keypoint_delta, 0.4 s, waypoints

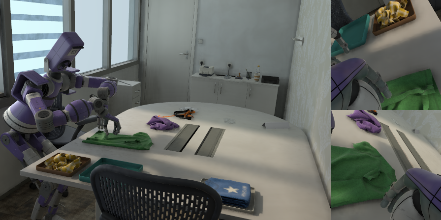R -289 661 1893, 0 100 1, 82 0 57, 27, tips 15 26 124, 21 67 125, 4 68 125, -12 68 122. L -385 680 2071, -2 99 16, -12 -17 98, 26, tips 15 -26 124, 21 -67 125, 4 -68 125, -12 -68 121. Base. Camera 782, 1 26 97, 100 -6 0

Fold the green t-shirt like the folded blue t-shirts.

R547498491505502506515498506t500500500i500500500m500499500 L456509481502495514498501506t500500500i500500500m500500500r500500500 B500500500
